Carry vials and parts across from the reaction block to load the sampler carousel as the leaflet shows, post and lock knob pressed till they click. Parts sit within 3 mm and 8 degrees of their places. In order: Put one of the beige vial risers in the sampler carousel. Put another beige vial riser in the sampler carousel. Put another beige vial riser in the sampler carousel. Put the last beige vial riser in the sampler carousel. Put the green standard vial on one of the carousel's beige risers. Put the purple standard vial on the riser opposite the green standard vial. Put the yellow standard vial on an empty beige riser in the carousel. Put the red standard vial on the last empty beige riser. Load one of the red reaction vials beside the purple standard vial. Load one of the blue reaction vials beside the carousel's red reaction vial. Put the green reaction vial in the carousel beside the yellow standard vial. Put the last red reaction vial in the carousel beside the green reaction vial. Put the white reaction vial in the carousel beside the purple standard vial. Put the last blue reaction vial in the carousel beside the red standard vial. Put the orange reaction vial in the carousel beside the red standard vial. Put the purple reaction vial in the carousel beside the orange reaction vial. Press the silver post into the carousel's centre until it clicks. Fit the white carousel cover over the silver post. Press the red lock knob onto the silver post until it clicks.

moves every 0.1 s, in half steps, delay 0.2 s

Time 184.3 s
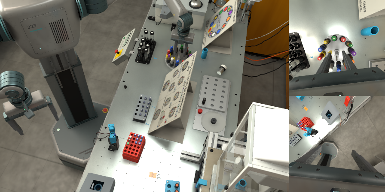C557 R400741376499600500410499457128e316674362 L559825542500600501596500472046e510720600

L498480500
L498458500e493490507
L498424500e486484512
L500396498e484476516
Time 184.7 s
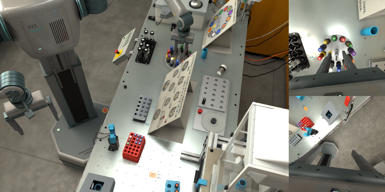C557 R401741376499600500410499457128e316674362 L559824542499600501596501472046e510719600

L514382488e497476506
L530386474e522472489
L557400451e553478463
L580418430e581480438
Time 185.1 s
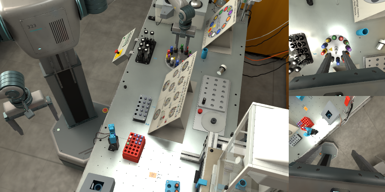C557 R400741377499600500410499457128e316674362 L560809541500600500596500472046e507716603

L595436410e600482417
L601452397e606484403
L600466390e608480392
L598478386e605474383
